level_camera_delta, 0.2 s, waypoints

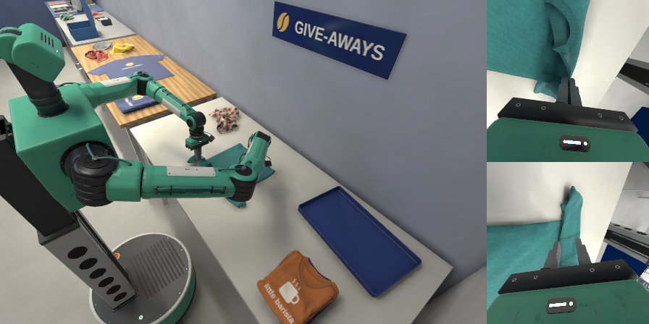R -17 865 806, -46 83 -33, -46 -53 -71, 30. L -236 854 939, -6 99 -15, -68 -15 -71, 2. Base. Camera 950, 0 69 73, 100 0 0

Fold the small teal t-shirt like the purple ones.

R490512519482517506500 L500500500500500500498 B500500500
